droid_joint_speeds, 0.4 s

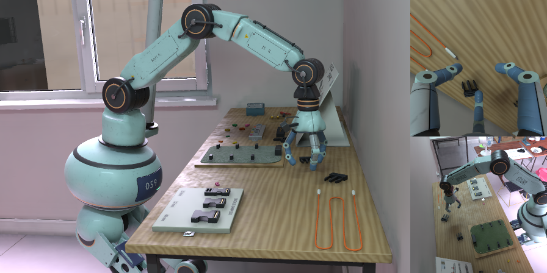R joints 0 38 73 0 59 -124, 580 -3 69, 0 -1 -100, -56 83 0, 69, tips 0 -42 147, 37 22 147, -37 22 146. Torso joints 184. Base. Camera 989 -1335 482, -47 85 -23, 88 47 -5

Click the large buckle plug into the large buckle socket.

[-0.19, 0.28, -0.51, -0.02, 0.22, -0.19, 0.51, 0.000, 0.000, 0.000, 0.000, 0.000, 0.000, 0.000, 0.000, 0.000, 0.000, 0.000, 0.000, 0.000]
